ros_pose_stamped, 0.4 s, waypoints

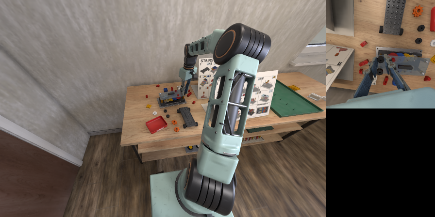R 591 -115 101, -1 -1 -100, -44 90 0, 23. Base. Head -8 48. Camera -2 124 604, 66 -9 -74, -14 -99 0
pose: {position: {x: 0.5909, y: -0.1152, z: 0.1008}, orientation: {x: 0.226, y: -0.974, z: 0.002, w: 0.006}}
gripper: {position: 0.0233}
base: {forward: 0.0000, left: 0.0000, turn_left: 0.000}
head: {pan: -0.139, tilt: 0.836}

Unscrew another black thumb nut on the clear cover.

pose: {position: {x: 0.5929, y: -0.1147, z: 0.1017}, orientation: {x: 0.579, y: -0.815, z: -0.001, w: 0.002}}
gripper: {position: 0.0103}
head: {pan: -0.136, tilt: 0.834}
